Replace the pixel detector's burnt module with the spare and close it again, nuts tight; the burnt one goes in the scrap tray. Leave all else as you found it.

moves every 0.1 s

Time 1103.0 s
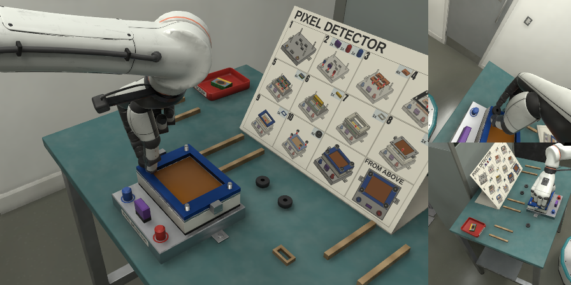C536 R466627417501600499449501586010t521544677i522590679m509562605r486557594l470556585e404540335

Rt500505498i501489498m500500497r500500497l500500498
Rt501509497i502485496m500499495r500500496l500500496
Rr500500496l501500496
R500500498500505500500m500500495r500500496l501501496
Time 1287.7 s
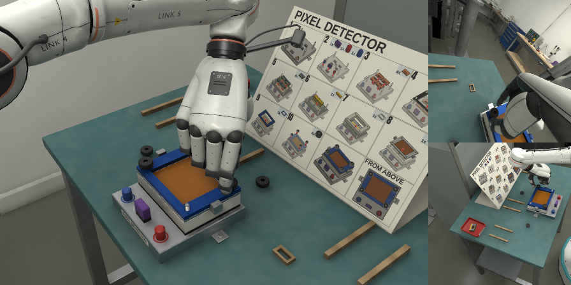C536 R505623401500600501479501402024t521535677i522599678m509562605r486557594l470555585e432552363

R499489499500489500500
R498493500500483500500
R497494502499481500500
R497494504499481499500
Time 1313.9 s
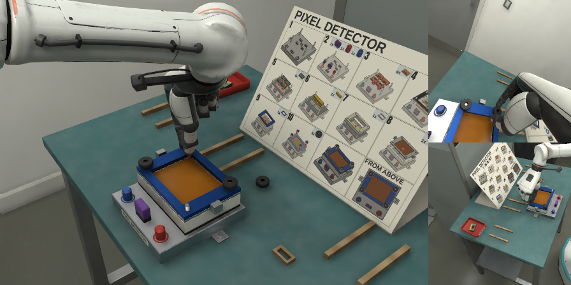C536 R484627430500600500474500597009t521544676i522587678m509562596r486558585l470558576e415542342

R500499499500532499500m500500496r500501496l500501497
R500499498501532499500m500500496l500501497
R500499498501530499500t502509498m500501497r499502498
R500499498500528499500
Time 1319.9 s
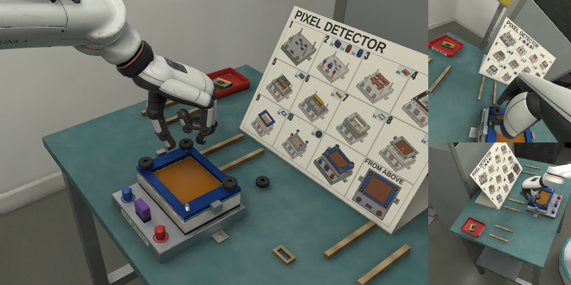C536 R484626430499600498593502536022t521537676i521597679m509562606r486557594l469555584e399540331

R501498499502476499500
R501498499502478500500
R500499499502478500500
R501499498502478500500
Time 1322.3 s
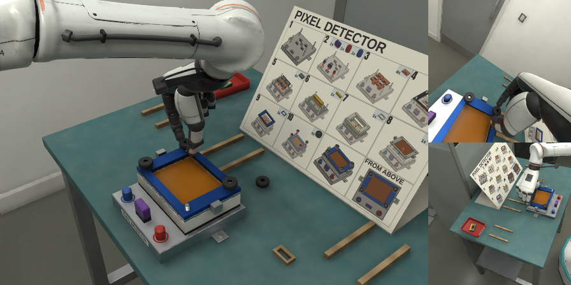C536 R484627430500600500449500586015t522540676i522591678m509562606r486557594l469555584e422544347

Rt500503500i501494500
Rt500503500
Rt499500500i500500499
Rt500502499i500495498m500500499r500500499
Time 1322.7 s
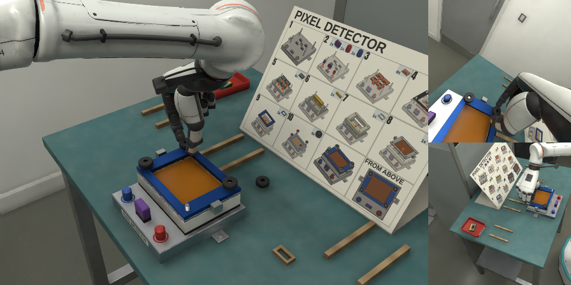C536 R484627430500600500449500586012t522542677i522589679m509562606r486557594l469555584e422544347

Rt501506499i501492498m500499496r500500496l501501497
Rt501509498i502489498m500499495l501501496
R500499499500505500500m500500495r500500496
R500499499500511500500t500509498i501489497m500500495r500500496l501501497
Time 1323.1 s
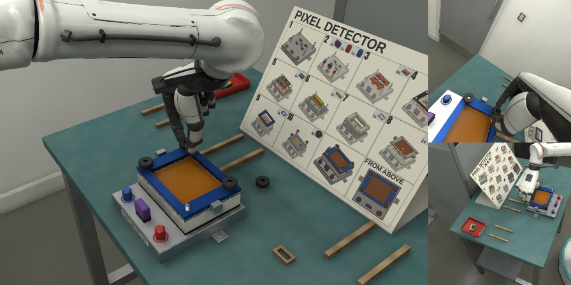C536 R484627430500600500450500587010t522543676i522587678m509562602r486557590l470556581e421544346

R500499498500519500500i501490497m500500496r500500496l501501497
R500499498500527500500t501509498m500500496r500501496l500501497
R500499498500531499500m500500496r500501496l500500497
R500499498500532499500t503508498m500500496r500501496l500501497
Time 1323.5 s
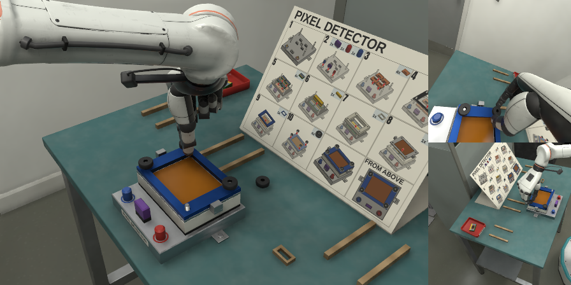C536 R484627430499600500487500599010t520544676i522587678m510562595r486558585l470558576e412541340

R500499498500532499500m500500496r500501496l500501497
R500499498500531499500m500500496l500501497
R500499498500528498500m500501497r499502498l500501498
R499499498500526498500
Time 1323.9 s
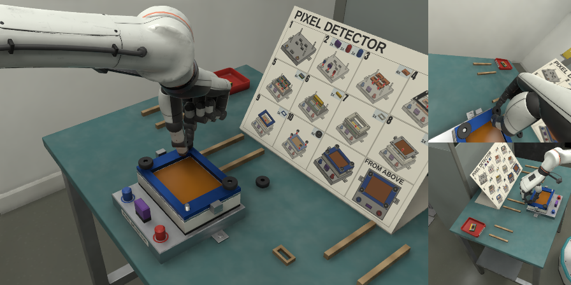C536 R484627430498600499533501594010t521544676i522587678m510563590r486559581l469559573e402540333

R499500498500524499500
R499500498500523499500m499501499r500502499
R499499498500522499500
R499499499499522499500
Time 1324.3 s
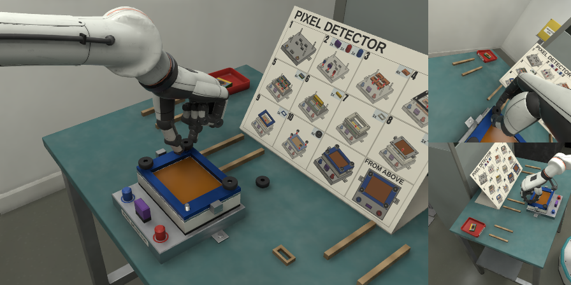C536 R485627430499600501564500577010t521544676i522587678m509564589r486561580l469559572e397540329

R499500499499522499500
R499500499499522499500
R499500499499523500500
R499500499499527500500
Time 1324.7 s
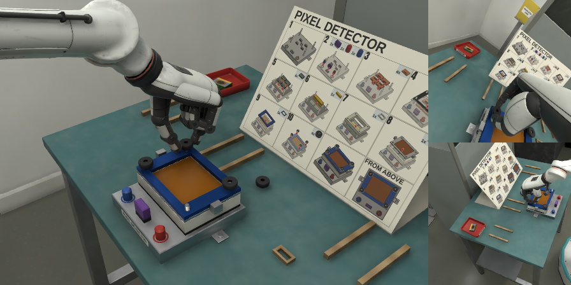C536 R485627430499600501586501551010t521544676i522587678m509564589r486561580l469559572e397540329

R499499500499530499500
R499499500499531499500
R499499499499531500500
R500500499499532500500
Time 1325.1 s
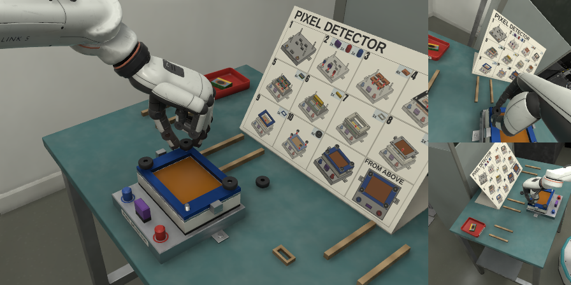C536 R485627430499600502600501507010t521544676i522587678m509564589r486561580l469559572e401540334

R500500500498532500500
R499500500498531501500
R500501500499532501500
R500501500499532501500
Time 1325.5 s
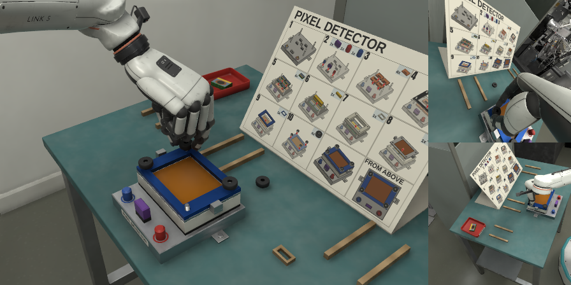C536 R485627430500600501594501465010t521544676i522587678m509564589r486561580l469559572e408541347

R500500500499532501500
R500500500499532501500
R499500499499532501500
R500501499499532501500t504508498
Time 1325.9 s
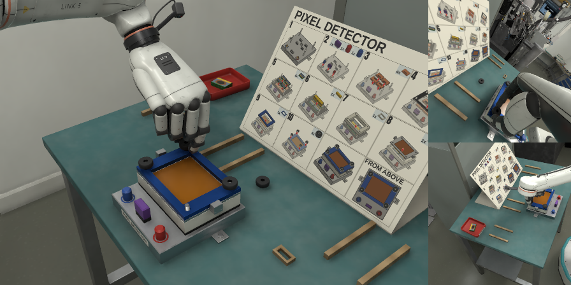C536 R485627430500600502562501421010t521544676i522587678m509564589r486561580l469559572e414546360

R500501500499530501500
R500500500499524501500
R500500500499518501500
R500500500500509501500
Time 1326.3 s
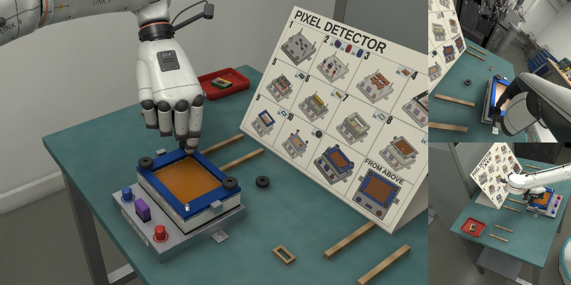C536 R485627430500600501532501405010t522544676i522587678m509564589r486561580l469559572e421551370

hold
hold
hold
R500500500500501500500
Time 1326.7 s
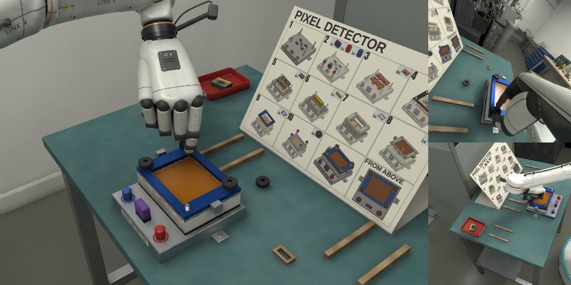C536 R485627430500600501527501404010t522544676i522587678m509564589r486561580l469559572e421551370

hold
R500500500500500500500
hold
Rt502505499i501493498
Rt500501500i500498500
Rt500499500i500501500
Rt500499500i500501500
R499500499t500498500i500501500
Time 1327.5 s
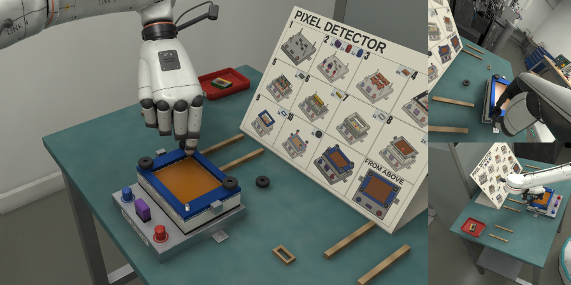C536 R485627430500600501527501404012t522543676i522589679m509564589r486561580l469559572e421551371

Rt500497500i499502500
Rt500494500i499508499m500500503r500499502l500499502
R500499499m500498507r500497505l500498505
Ri500504500m500496508r500495506l501496506
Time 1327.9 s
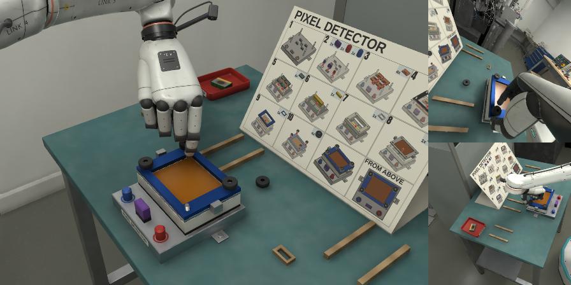C536 R485627430500600501527501404021t521537676i521597678m509562594r486559584l469558576e421551371

Rm500500507r500498508l501498507
R500498499500498500500m500501506
R500496498500492500500t500499501m500501505r500501505l500501504
R499495498500485500500r500500503l500500503
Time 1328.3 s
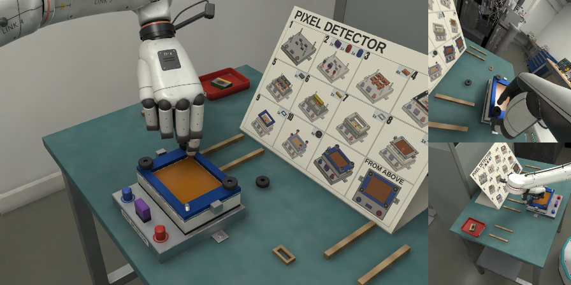C536 R485626430499600500535501406022t521536677i522597678m509562602r486558591l469556583e420551369

R499496498500471500500m500500503r500500503
R500498499501457500500m500500503r500499502l501499501
R499498499501451499500m500500503
R499498499501451499500
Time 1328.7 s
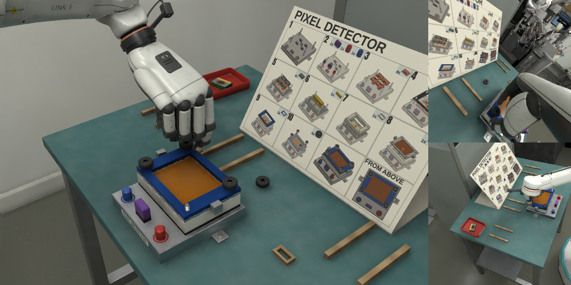C536 R485626430499600500584501445022t521536677i522597678m509562605r486557594l470555584e411544355

R500498499501451499500
R500498499502451499500
R500498499502455499500
R499498498502461499500
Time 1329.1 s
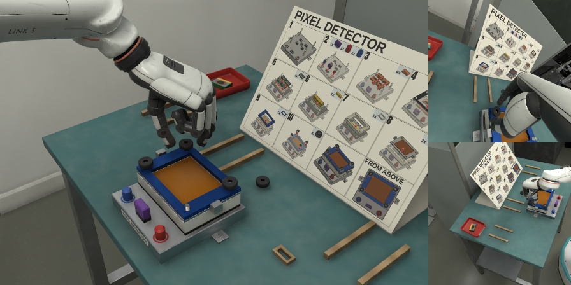C536 R485626431499600498599502513022t521536677i522597678m509562605r486557594l470555584e403540336

R499498498502463500500
R500498498502469500500
R501498499502475499500
R501499499502477499500
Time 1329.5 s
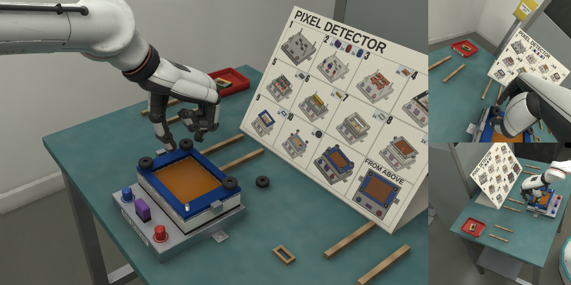C536 R484626431499600499583501555022t521536677i522597678m509562605r486557594l470555584e398540329

R501499499502478500500
R501499498501478500500
R501499498501478500500
R500499499501478501500
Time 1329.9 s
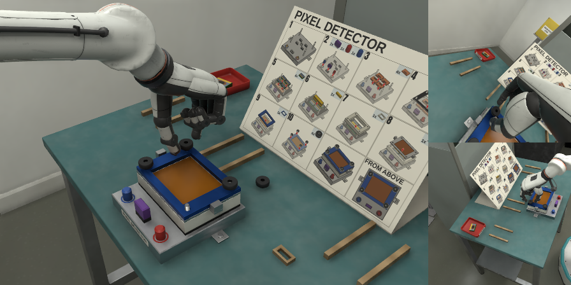C536 R484626430500600499560501580022t521536677i522597678m509562605r486557594l470555584e397540329

R500499499501478501500
R501499499501478501500
R501500499501476501500
R500500500501474501500
